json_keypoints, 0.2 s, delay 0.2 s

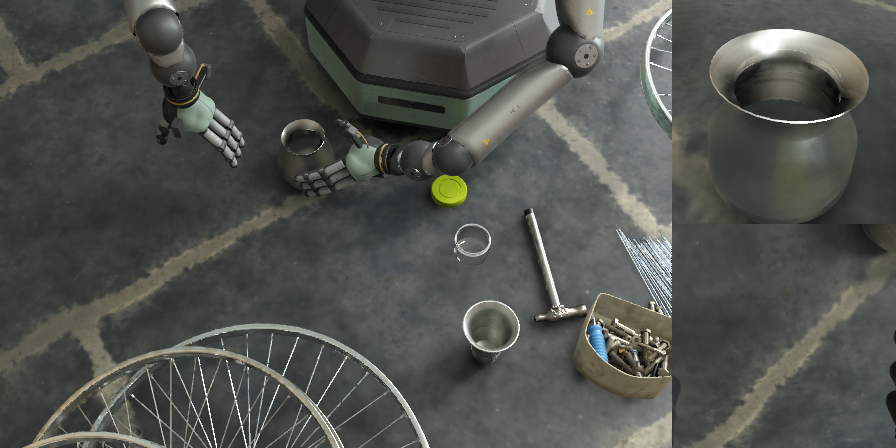R 520 -354 226, 0 0 -100, 0 100 0, 126, tips 0 -75 145, 23 74 147, 0 74 147, -23 74 147. L 405 -155 87, -16 -89 -42, -98 18 0, 126, tips 0 83 140, 23 -79 143, 0 -79 143, -23 -79 143. Camera 1377 206 1587, -47 -17 -86, -25 97 -6
{"right": {"points": [520.4, -354.0, 345.6, 520.3, -426.9, 225.5, 520.2, -280.9, 225.7], "thumb": [0.0, -75.3, 145.1], "index": [23.0, 73.6, 146.7], "middle": [0.0, 73.6, 146.7], "ring": [-23.0, 73.6, 146.7]}, "left": {"points": [424.7, -48.0, 137.4, 333.2, -142.2, 87.4, 476.9, -168.3, 87.1], "thumb": [0.0, 83.5, 140.0], "index": [23.0, -79.1, 143.5], "middle": [0.0, -79.1, 143.5], "ring": [-23.0, -79.1, 143.5]}}

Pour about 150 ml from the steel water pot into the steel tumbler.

{"right": {"points": [520.3, -353.9, 345.5, 520.3, -426.9, 225.4, 520.2, -280.8, 225.5]}, "left": {"points": [420.2, -73.9, 108.7, 329.2, -168.3, 58.2, 473.1, -193.8, 58.1], "thumb": [0.0, 73.2, 144.9], "index": [23.0, -73.7, 145.8], "middle": [0.0, -73.6, 145.8], "ring": [-23.0, -73.6, 145.8]}}
